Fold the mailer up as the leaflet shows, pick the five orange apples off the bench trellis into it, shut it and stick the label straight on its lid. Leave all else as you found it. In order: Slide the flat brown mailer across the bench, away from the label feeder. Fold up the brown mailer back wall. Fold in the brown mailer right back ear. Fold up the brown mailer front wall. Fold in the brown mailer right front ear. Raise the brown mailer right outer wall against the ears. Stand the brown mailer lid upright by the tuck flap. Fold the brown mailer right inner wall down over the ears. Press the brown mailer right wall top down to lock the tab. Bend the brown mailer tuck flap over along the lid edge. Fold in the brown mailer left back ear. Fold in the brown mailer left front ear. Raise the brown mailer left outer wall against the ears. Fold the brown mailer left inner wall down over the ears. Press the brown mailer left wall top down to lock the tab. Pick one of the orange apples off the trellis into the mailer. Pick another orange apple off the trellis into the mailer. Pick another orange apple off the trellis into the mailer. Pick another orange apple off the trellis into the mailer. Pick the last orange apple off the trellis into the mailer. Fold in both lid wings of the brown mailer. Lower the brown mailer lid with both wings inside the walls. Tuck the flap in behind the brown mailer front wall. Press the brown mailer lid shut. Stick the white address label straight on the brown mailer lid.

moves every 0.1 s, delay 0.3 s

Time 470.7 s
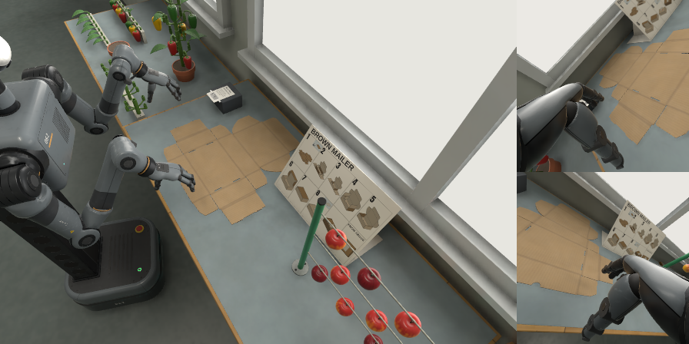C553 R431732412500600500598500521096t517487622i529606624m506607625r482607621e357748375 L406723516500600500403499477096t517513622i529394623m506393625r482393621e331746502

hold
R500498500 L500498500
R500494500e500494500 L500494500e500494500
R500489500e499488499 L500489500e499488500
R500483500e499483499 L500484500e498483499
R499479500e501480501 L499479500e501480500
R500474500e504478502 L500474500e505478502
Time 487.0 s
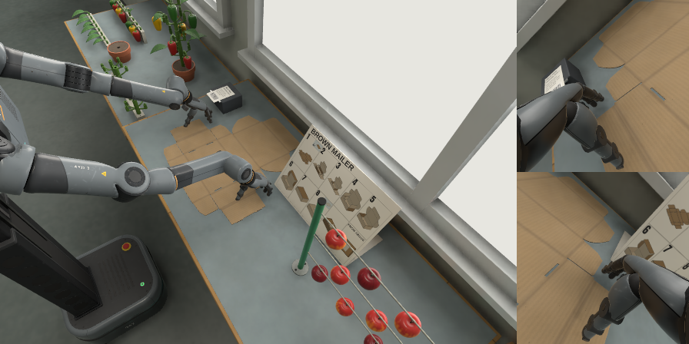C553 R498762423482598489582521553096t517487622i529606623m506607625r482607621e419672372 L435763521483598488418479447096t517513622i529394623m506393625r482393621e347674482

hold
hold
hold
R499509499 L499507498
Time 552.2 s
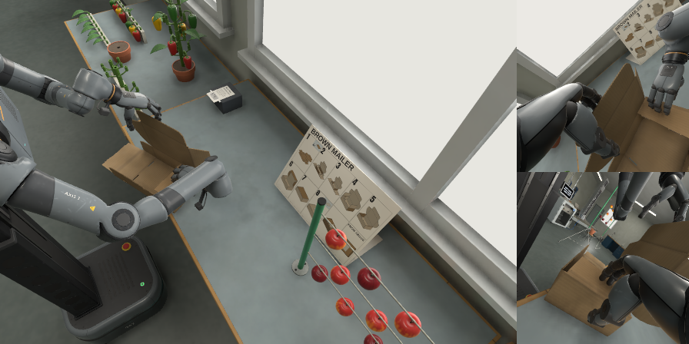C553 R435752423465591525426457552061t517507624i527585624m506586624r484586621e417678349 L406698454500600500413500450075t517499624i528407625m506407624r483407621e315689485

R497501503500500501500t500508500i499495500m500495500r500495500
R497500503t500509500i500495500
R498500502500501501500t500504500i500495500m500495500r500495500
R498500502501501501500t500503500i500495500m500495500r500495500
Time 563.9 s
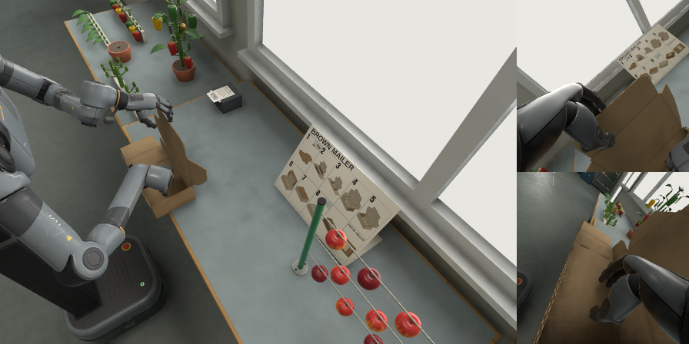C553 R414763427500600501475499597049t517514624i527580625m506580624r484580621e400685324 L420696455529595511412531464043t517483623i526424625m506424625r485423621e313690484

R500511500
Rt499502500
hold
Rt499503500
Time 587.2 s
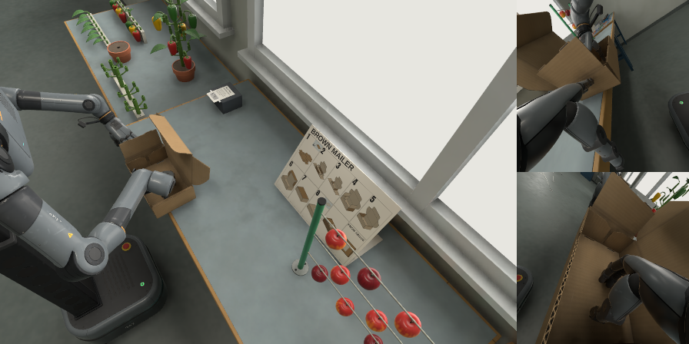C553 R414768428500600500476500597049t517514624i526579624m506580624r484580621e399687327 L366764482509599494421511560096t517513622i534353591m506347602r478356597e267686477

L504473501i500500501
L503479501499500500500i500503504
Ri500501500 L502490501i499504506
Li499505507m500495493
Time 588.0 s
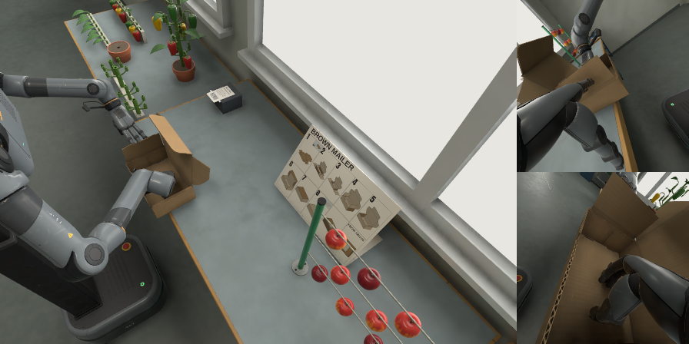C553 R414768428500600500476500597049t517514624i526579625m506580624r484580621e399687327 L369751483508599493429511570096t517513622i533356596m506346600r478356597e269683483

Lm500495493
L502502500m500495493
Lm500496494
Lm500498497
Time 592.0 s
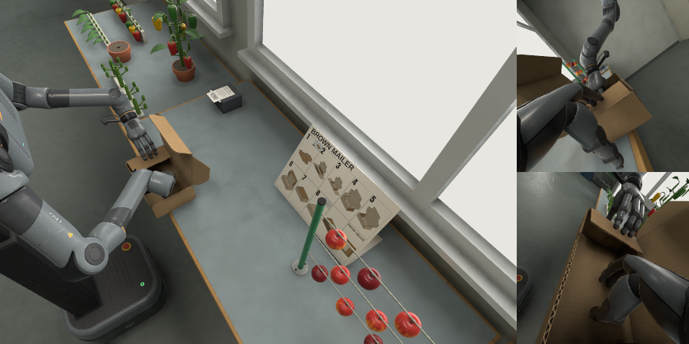C553 R414768428500600500476500597049t517514624i527579624m506580624r484580621e399687327 L387754468527590466446543572096t517513622i529393623m506392625r482393621e285692479

L503500499t500486500i499514500m500512500r501512500
L503500499t500488500i499513500m500512500r501512500
L504501498t500487500i499513500m500512500r501512500
L503501499t500487500i499513500m500512500r501512500
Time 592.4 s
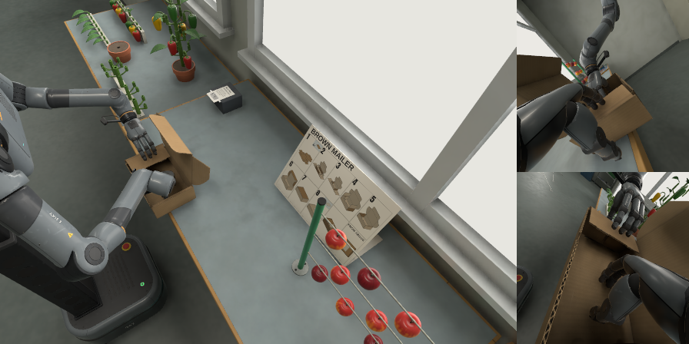C553 R414768428500600500476500597049t517514624i527579624m506580624r484580621e399687327 L387754467527590466446543572078t517500623i528408624m506405624r483406621e285692478

Rt498503500 L503502500500500501500t500494500i499506500m500512500r501510500
L503502500t500496500i499505500m500512500r500505500
L502503500500500501500t500497500i499505500r500503500
L503503500i500505500m500505500
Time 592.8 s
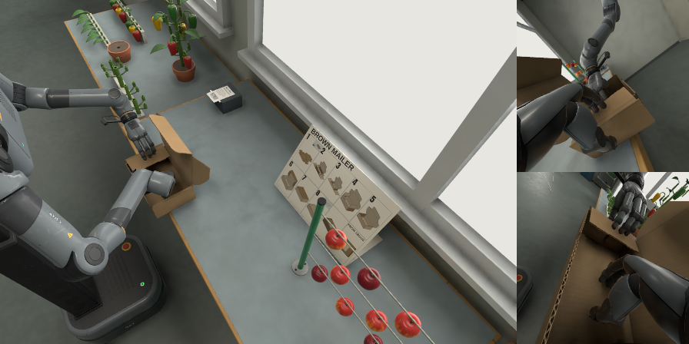C553 R414768428500600500476500597049t517514624i527579624m506580624r484580621e399687327 L388753466527590465446544572055t517486623i527417624m506413625r484420621e286692478

L503503500500500501500i500505500m500505499
Rt499503500 L503503499m500506499
L503502499i500503500m500505500
L504502499m500505500
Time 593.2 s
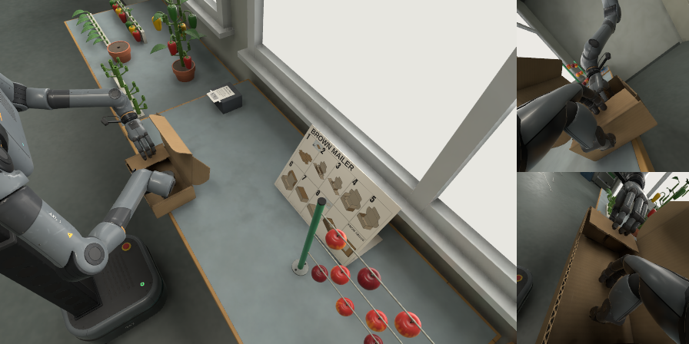C553 R414768428500600500476500597049t517514623i527579624m506580624r484580621e399687327 L389752465527589464446545571048t517483623i527421625m506417625r485423621e286693478

L504502498500500500500t500498500m500501500
L504502498t500491499i500504500m500502500
L504501498t501485498i499508499m500503500
L504500498t500502500i500500501m500502500
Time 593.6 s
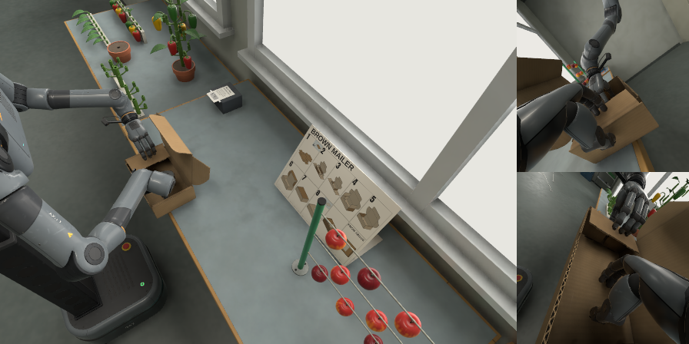C553 R414768428500600500475500597049t517513623i527579624m506580624r484580621e399687327 L389752464528589464447545571044t517483623i526423624m506421624r485423621e287693478

L505500497m500502500
L505500497t500506500i500498500
Ri500500501 L504500499500500500500m500501501
L503500500t500501500
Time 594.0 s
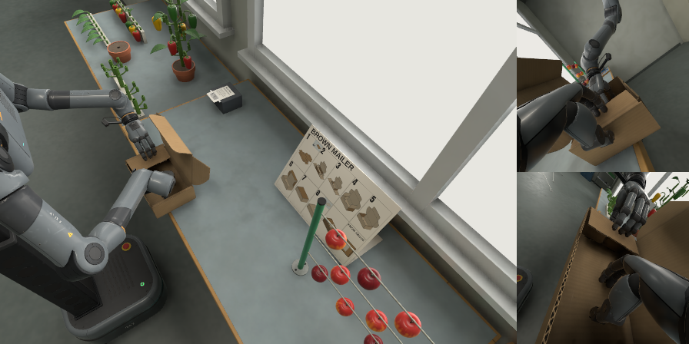C553 R414768428500600500475500597050t517513623i527579624m506580624r484580621e399687327 L390752463527589464446545571041t517481623i526424625m506423624r485423621e287693477

Rt499504500
Rt499505501i500501500 Lm500501500
hold
hold
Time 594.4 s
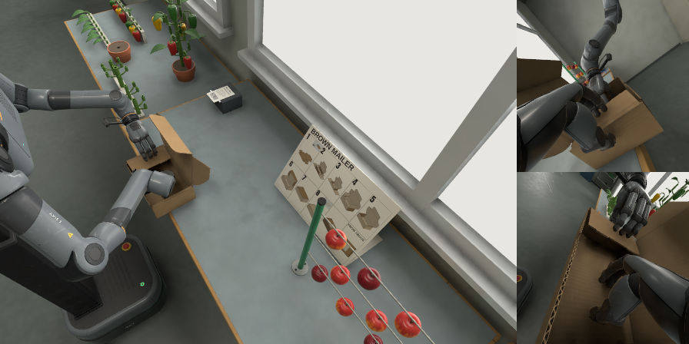C553 R414768428500600501476499597049t517513623i526579625m506580624r484580621e399687327 L391751463528589464447546571044t517484623i526423625m506424625r485423621e287693477

L505507502505500504500
Rt499504500 L508513503510500508500
L509516503511500509500
L507518504512499509500
L505519503512500509500
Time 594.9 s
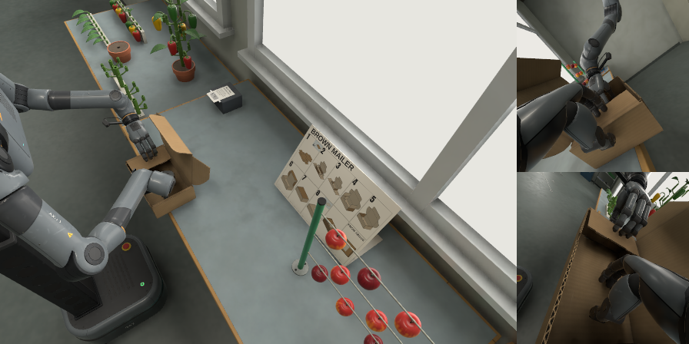C553 R414768428500600500476500597049t517514624i527580625m506580624r484580621e399687327 L392753463524592468445540573044t517483623i526423625m506423625r485423621e289693479

Rt499503499 L503519502511501508500i500501500
L502520500511501508500
L502519500510500508500
L502512500506500505500
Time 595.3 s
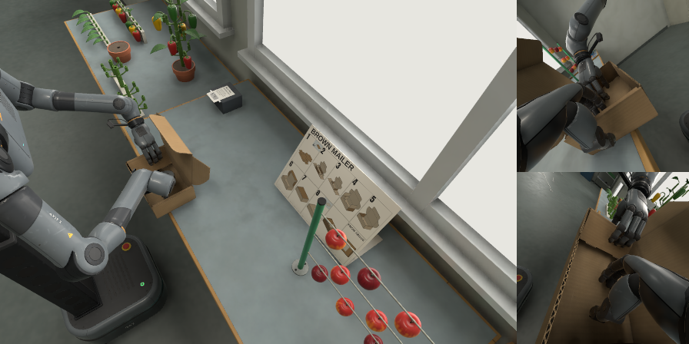C553 R414768428500600500476500597049t517514624i527580625m506580624r484580621e399687327 L393760464512598484442520579044t517483623i526423625m506423625r485423621e294693480

Li500501500
L501502502501500500500
Li500501500
Rt499504501
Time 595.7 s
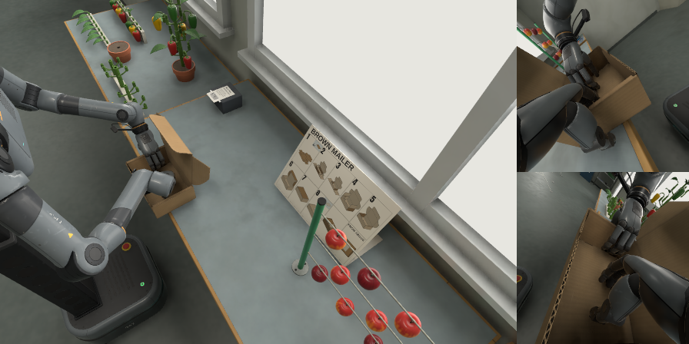C553 R414768428500600501476499597049t517514623i527580625m506580624r484580621e399687327 L394766464503600495441506581044t517483623i526423625m506423625r485423621e297693480

L501501501t500497500r500503500
Lt500495500i500500501m500501500r500505500
R500510498 L500502501499500500500i500499500r500505500
L500502502t500496500i500500499r500500499
Lt500497500i500500499r500499500
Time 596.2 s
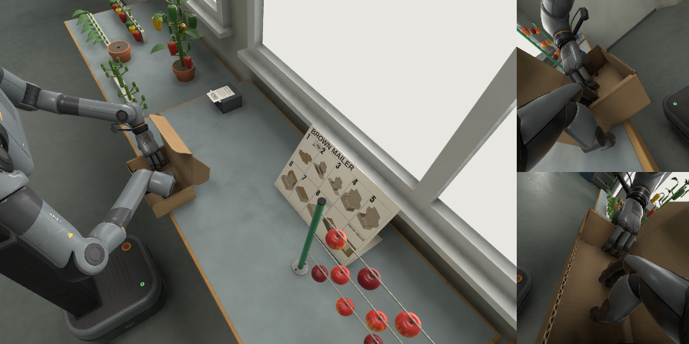C553 R414768428500600501476499597049t517514624i527580625m506580624r484580621e399687327 L393766464504600496441506581043t517482623i526423625m506423625r485424621e297693480

L501501502499501500500t500497500
L501501502t500497500
Lt500497500
L500501502t500497500i500499500
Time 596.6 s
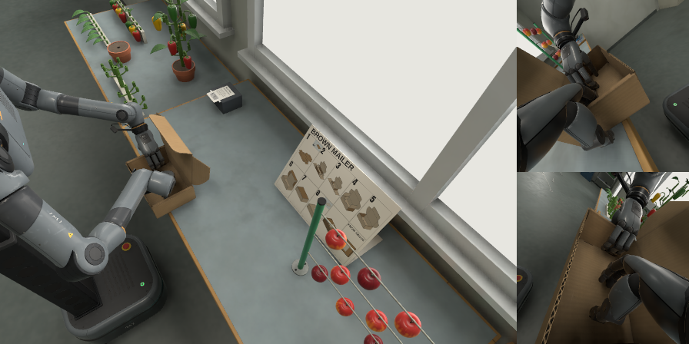C553 R414768428500600500476500597049t517514624i527580625m506580624r484580621e399687327 L393766465504600495441507581038t517478623i526423624m506423625r485424621e297693480

L500501502499500500500
Lt499498500
Ri500499500 L501501502t499498500
L501501502499500499500t500498500
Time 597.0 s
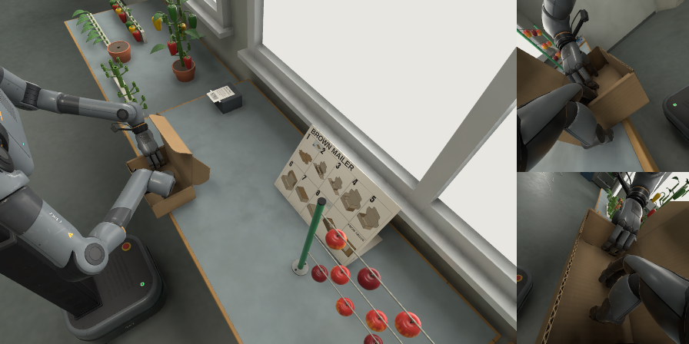C553 R414768428500600500476500597049t517514624i527580625m506580624r484580621e399687327 L393766465504600494442507581035t517474623i526422624m506423625r485424621e296693481

Lt500498500
Rt498503499 L500501502t500498500
L500501502499501500500
Lt500498500m500501499
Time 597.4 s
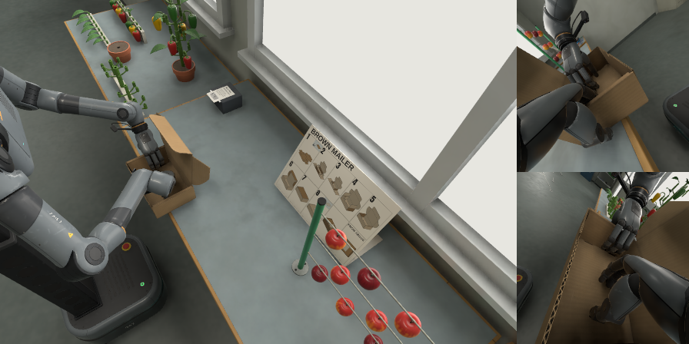C553 R414768428500600500476500597049t517514624i527580625m506580624r484580621e399687327 L393766465506600493442509581034t517472623i526422624m506423625r485423622e296693481

hold
L500500502
Rt499504501 L500500502499500500500t500498501m500501500
Lt500498500m500501500
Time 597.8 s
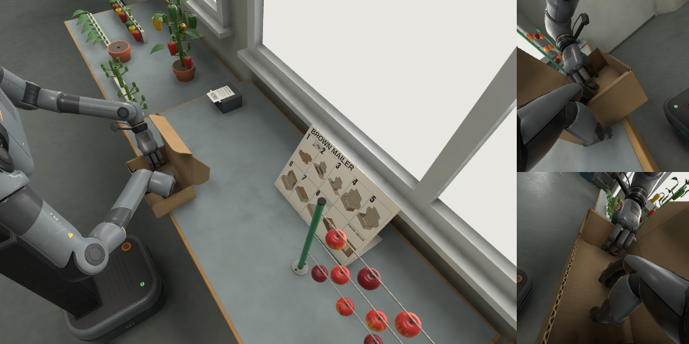C553 R414768428500600501476499597050t517513623i526579625m506580624r484580621e399687327 L393766465506600492443510582032t517470623i526421624m506422625r485423622e296693481

Lt500498500m500501500
L501501501t500496500
Lt500497500
Ri500501500 Li500500501
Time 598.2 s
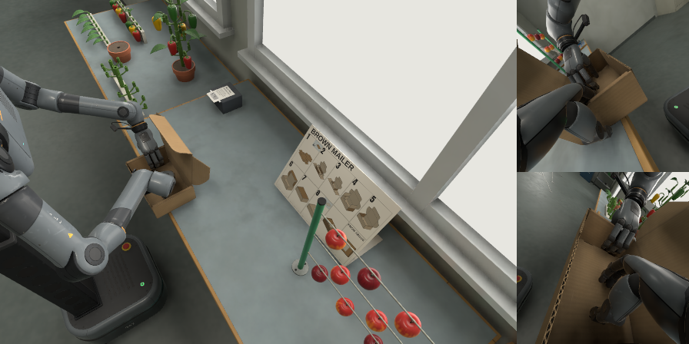C553 R414768428500600501476499597049t517514623i526579625m506580624r484580621e399687327 L392766466506599491443511582031t517468624i526421624m506421625r485422622e296693481

Lt500497500
Lt500497500
Lt500497500
Lt500495498i500505499m500503499r500502499
Lt502480491i499514497m500508498r500504499
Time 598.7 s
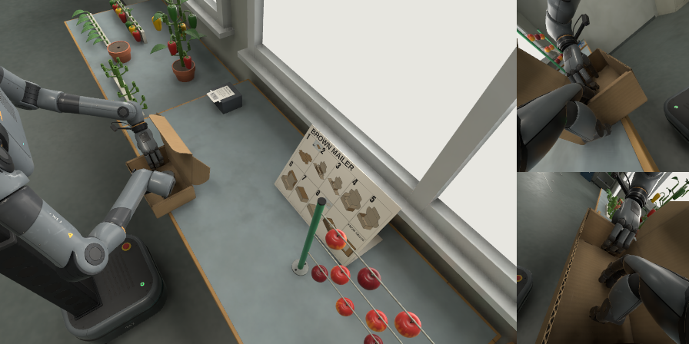C553 R414768428500600500476500597049t517514624i527579625m506580624r484580621e399687327 L392766466506599491443511582027t517464624i527420625m506421625r485422622e296693481

Lt505468483i498522495m500512497r500507498
Lt506465480i498523494m500513496
Lr500507499
Lm500510497r500506499
Lt506469483i499517496m500508499r500505500
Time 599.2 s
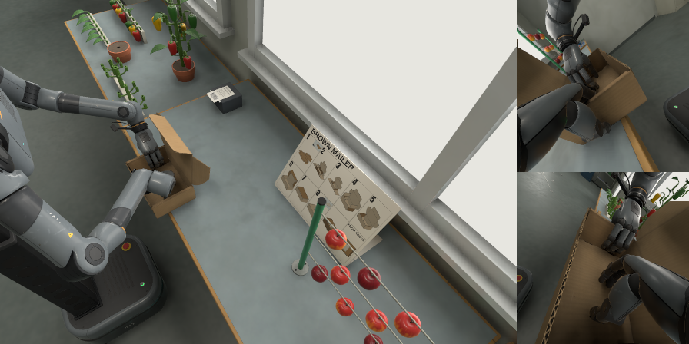C553 R414768428500600500476500597049t517514624i527579625m506580624r484580621e399687327 L392766466506599491443511581021t517461622i526424624m506424624r485424621e296693481

Lt506470483r500504500
Ri500502500 Li499513497m500504500r500503500
Rt499506499 Lt506472484i499514496m500505499r500504500
Lt507471484m500506498
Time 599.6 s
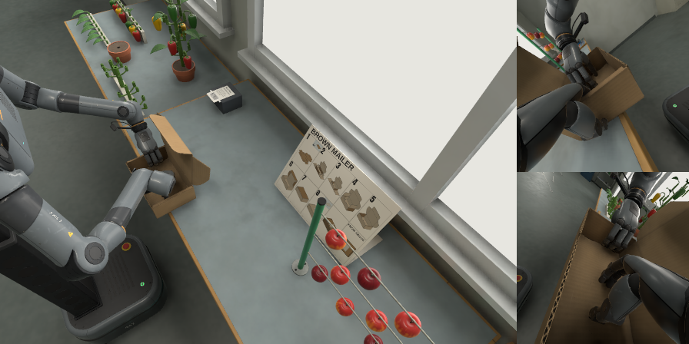C553 R414768428500600500475500597050t517512624i526579625m506580624r484580621e399687327 L391767467506599491443510581004t516453620i525433623m506432622r485431620e296692481

Ri500502500 Li499514496m500506498r500504499
R500509497 Lt507470483r500504499
R499500498 Lm500506498
R498488499t499506500 Lt507470482
R498470502t500503501i500501501 Li499516495m500507497r500505499
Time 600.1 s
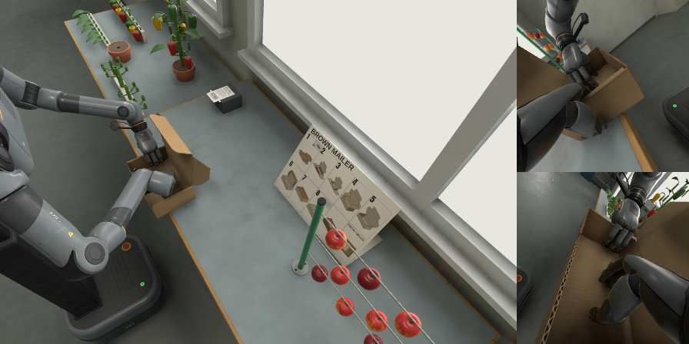C553 R414768428500600501475500597050t517513623i527580624m506580624r484580621e399687327 L391767467505599492443510581004t516454621i525434623m506433623r486433620e296692481

R498458503501499500500t501498500i500499500 L501500499t507472483m500508497
R496454503t501496500 L506500499
R498454501500502500500t501496500 L515500498
R507458489499512501500 L524500496
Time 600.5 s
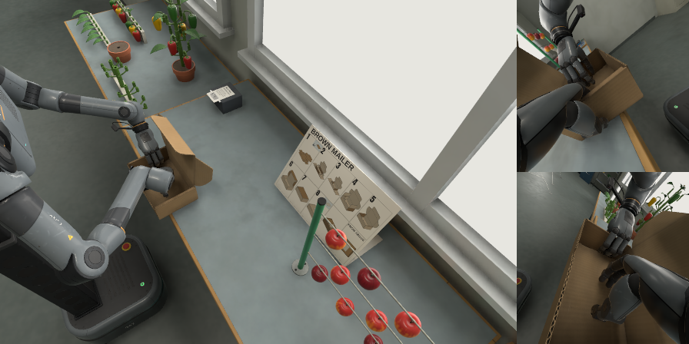C553 R413757428500600502475498597046t516518624i527581625m506580624r484580621e400684323 L393766466506599491443511582003t516452621i525433624m506432623r486432621e296693481

R516461475499524501500 L531500495
R521463464499532500500e471494465 L533499494t506473484r500505498
R522464460499535500500e465496467 L532499494501500499500
R520470465499532500500 L531499494
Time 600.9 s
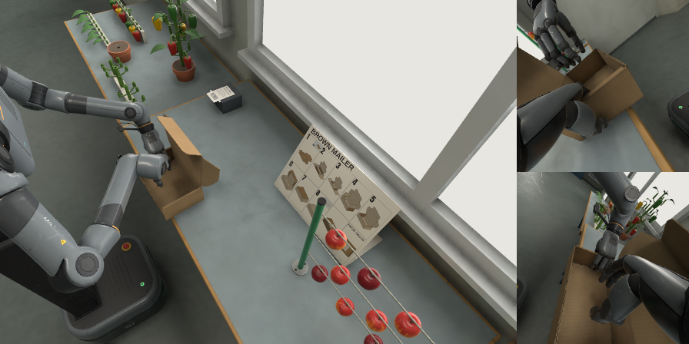C553 R416738424500600501493499600049t517514623i527580624m506580624r484580621e398680314 L402767465505599491443511581004t517452621i525433624m506432623r486433621e306693480

R516477473499525500500 L531500495
R510488485499515500500 L533500496
R504497495 L533500496
L533500495
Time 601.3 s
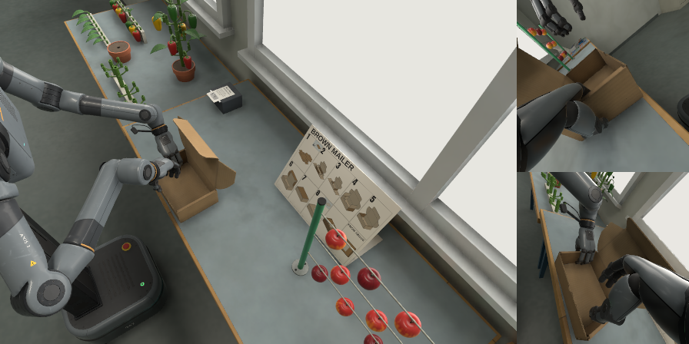C553 R424724409500600501538500593049t517514624i527580624m506580624r484580621e386678303 L416766462506599491443511582004t517452621i525433624m506432623r486433620e320692478

L531499495
L527498496t506474485i499516495m500509496
L521499497
R500500500 L511500498
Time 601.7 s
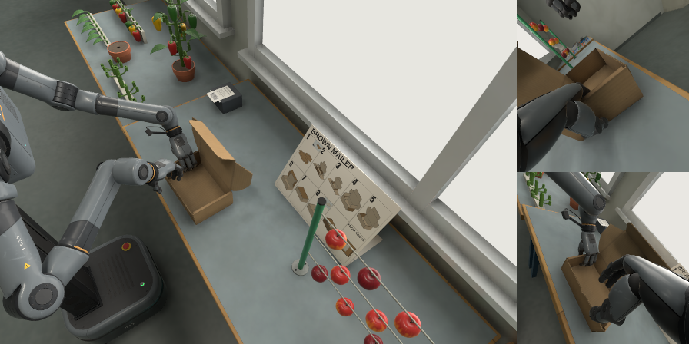C553 R426723408500600500542500591049t517514624i527580624m506580624r484580621e385678302 L431766460506599491443511582004t517452621i525433624m506432623r486433620e337687474

L503500500
hold
hold
L500500500
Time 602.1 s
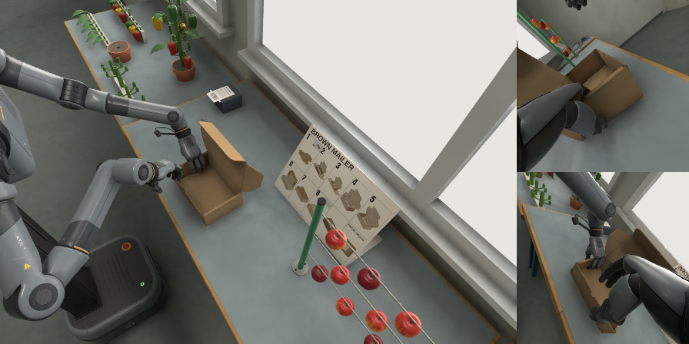C553 R426723408500600500542500591049t517514624i527580624m506580624r484580621e385678302 L436766459506599491443511582003t517452621i525433624m506433622r486433620e344683472

hold
R504498498500503500500t500495500i500505500m500505500r500505500 Lt503485493i500509498m500505498r500503499
R512494493500510502500t500489500i501510500m500511500r499511500 L501499499t500499500i500501500m500501500r500501500
R521489488500517503500t500484500i501515500m500516500r499516500 L502498498501500500500t500501500i500499500m500499500r500499500
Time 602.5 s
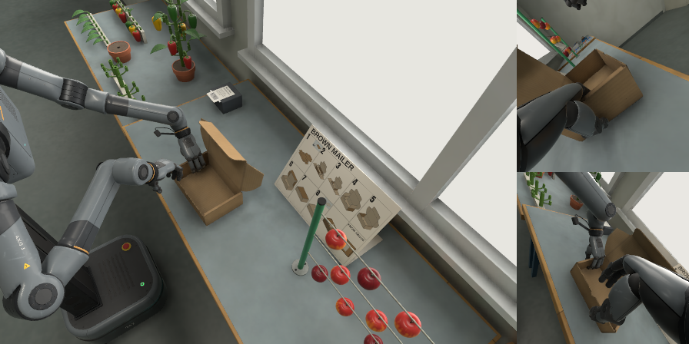C553 R425723408500600500542500591049t517514624i527580624m506580624r484580621e385678302 L436766459506599491443511582003t517452621i525433624m506433622r486433620e344683472

R528485484500523504500t500482500i502517500m500517500r498517500 L502498498501499500500t500501500i500498500m500498500r500498500
R533483481500526505500t500482498i501514500m500517500r499514500 L502498497t500501499i500498500m500498500r500497500
R534483480500527505500m500512500 L502499498t500502499i500498500m500497500r500497500
R534483481500527504500i501506499r499507500 L502498498500499500500t500514501i501492501m500491501r499492500
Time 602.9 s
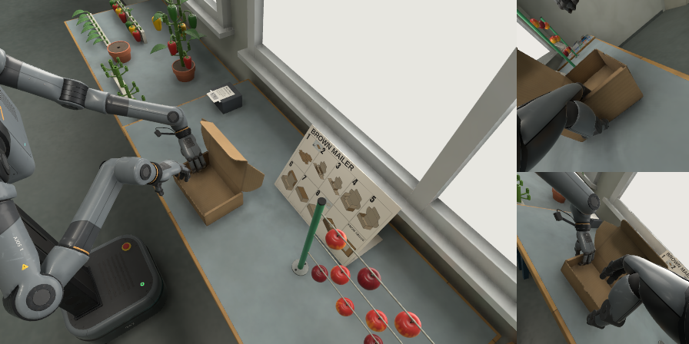C553 R434718403496600500562502578080t517498624i528595625m506595625r483595621e383680303 L437766458506599492443510582008t516455622i526431624m506431623r485432620e344683471

R534482481499527504500 L502498498501499501500t500528501i501486500m500485501r499487500
R534482480499527504500 L501497498501499501500t500527502i501486500m500486501r499487501
R534482481500527504500 L502493498i501492500m500492501r499493500
R534482480499528505500 L500487499501498500500i500499500m500499500r500499500
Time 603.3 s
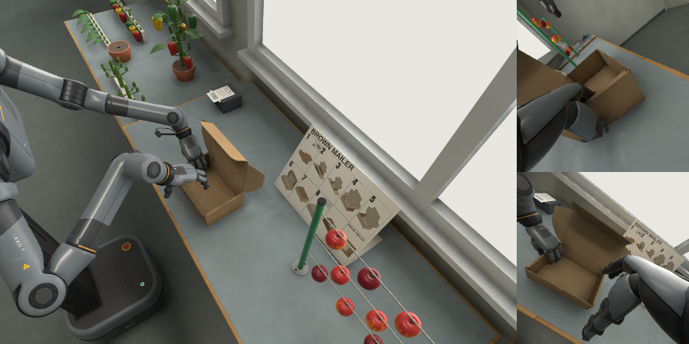C553 R449711395489599504588508547096t517487622i529604624m506607625r482606621e386682307 L438765457505600493442509581028t516467622i526423625m506422624r485424620e344683471

R534482481499528505500 L499477500501497501500i500503500m500502500r500503500
R532482481500526504500 L498471501501496501500i500504500m500504500r500503500e485502516
R530482481501526502500 L498469501501496501500i500504500m500504500
R526483481503524500500 L494473501502497502500t501501500m500504500
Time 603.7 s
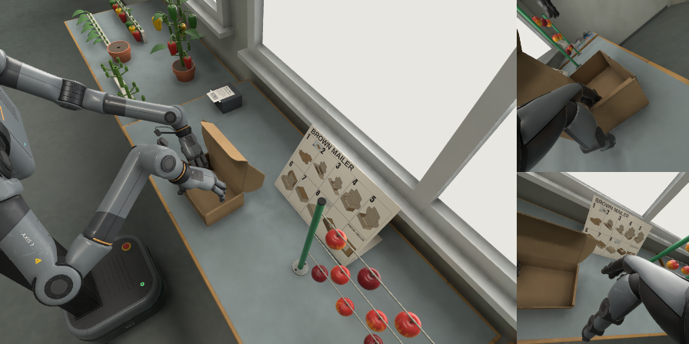C553 R464703386484598509599515507096t517487622i529604624m506607625r482607621e393684315 L438759457505600494439508579053t516485623i527417624m506416624r484418621e340685473

R521482481507523497500 L485480502502497503500m500502500
R514483482510521493500 L480490503502497503500
R508483482512519488500 L480498503502498502500
R504483483513518485500 L485504502502499501500
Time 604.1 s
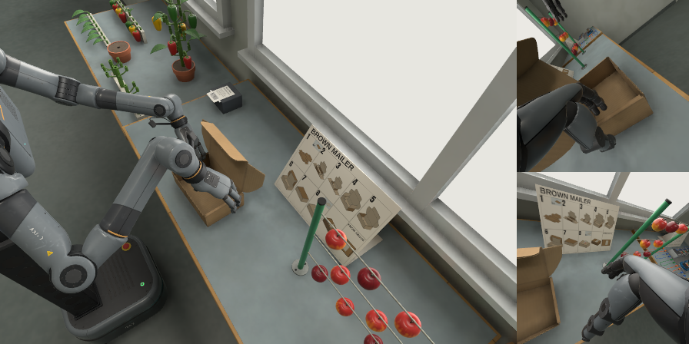C553 R476696378489597521594517471096t517487622i529604624m506607625r482607621e398684320 L435747458502600497435504576050t517486623i527420625m506420624r484420621e333686479

R502484483514518485500 L493509501501499501500
R503485484515518485500e472512498 L499512500
R504486484515517485500 L500515501
R504487485514517485500 L499517502
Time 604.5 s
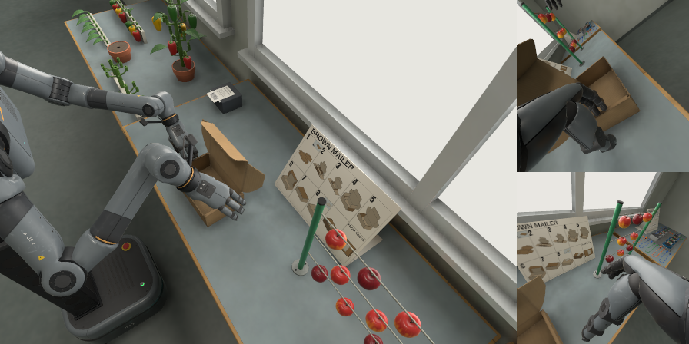C553 R479688371516590539585508448096t517487622i529604624m506607625r482607621e388689319 L429748459501600500433501574050t517486623i526421624m506420624r484420621e327688481

R505488486514518485500 L499517503i500497501
R506488488515518484500 Li500496502m500498501
R506488488515518484500
R507488488514518485500e480510519 L498513503i500495502
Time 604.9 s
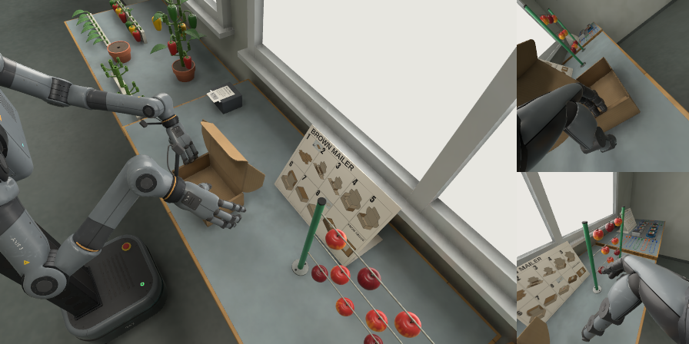C553 R481680364548573550569504428096t517487622i529604624m506607625r482607621e376694322 L429748458502600498433503574048t517486623i526423623m506422623r484420621e328688480

R507488488514517485500e484509521 L498508503i500494502m500497502
R507489489514516486500e488507519 L499500502
R505491491512514488500e494503509 L500490501
R503493494508510492500e498500501 L500481503498500503500i500497500
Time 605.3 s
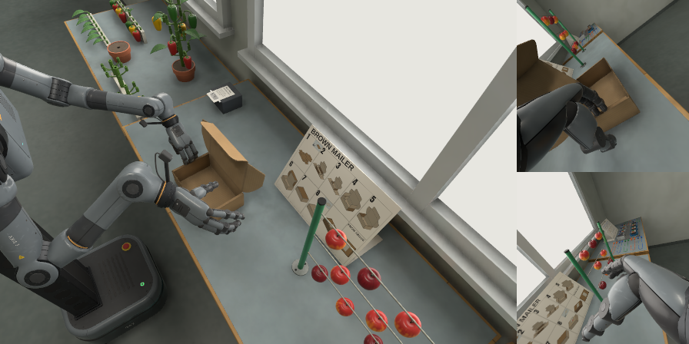C553 R484673358575547547549508413096t517487622i529604624m506607625r482607621e367699330 L429748459502600498433503574049t517486623i526422625m506420624r484420621e327688481

R501496496503504496500e499499499 L497477509489499505500i500502499m500501499
Re499499499 L493478516479498508500
R499500501500500500500 L491475522470497511500i500503499
R500501502 L492473523467497512500m500501500
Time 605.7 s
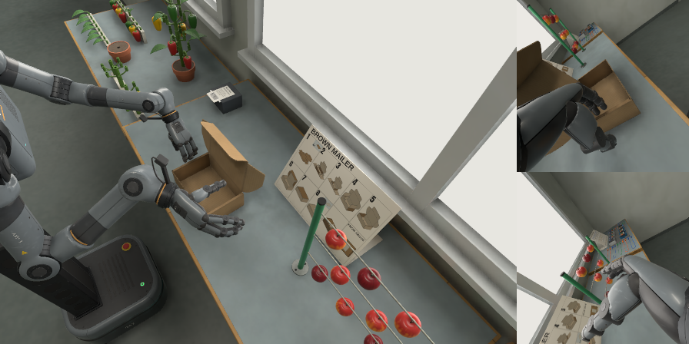C553 R486669355586531540538513408096t517487622i529604624m506607625r482607621e365700332 L428741460497600491432504574052t517486623i527418626m506419626r484420621e328687483

L494477520471498510500
L493479518479496507500
L488479522490490505500
L480476531497484505500
